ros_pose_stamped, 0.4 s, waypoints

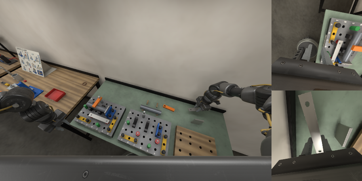R 502 -539 88, 0 0 -100, -100 -5 0, 30. L 310 449 227, 0 0 -100, 91 -42 0, 32. Base. Head 0 51. Camera 127 -1 811, 63 0 -78, 0 -100 0
right_pose: {position: {x: 0.5022, y: -0.5390, z: 0.0878}, orientation: {x: -0.726, y: 0.688, z: -0.002, w: 0.001}}
right_gripper: {position: 0.0295}
left_pose: {position: {x: 0.3101, y: 0.4488, z: 0.2270}, orientation: {x: 0.842, y: 0.539, z: 0.000, w: 0.001}}
left_gripper: {position: 0.0319}
base: {forward: 0.0000, left: 0.0000, turn_left: 0.000}
head: {pan: 0.001, tilt: 0.892}

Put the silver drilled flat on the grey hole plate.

right_pose: {position: {x: 0.4736, y: -0.4736, z: 0.1632}, orientation: {x: -0.714, y: 0.700, z: 0.000, w: -0.002}}
right_gripper: {position: 0.0161}
left_pose: {position: {x: 0.3096, y: 0.4494, z: 0.2271}, orientation: {x: 0.842, y: 0.539, z: 0.001, w: 0.001}}
base: {forward: 0.0001, left: 0.0000, turn_left: 0.000}
